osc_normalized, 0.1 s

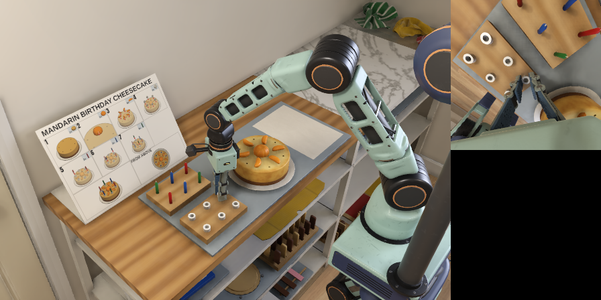R 471 164 54, 0 0 -100, 89 -45 0, 19. Base. Camera -165 855 1016, 51 -57 -65, -74 -67 1

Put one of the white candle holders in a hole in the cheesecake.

[-0.001, 0.001, 0.029, 0.000, 0.000, 0.000, 0.87, 0.000, 0.000, 0.000]
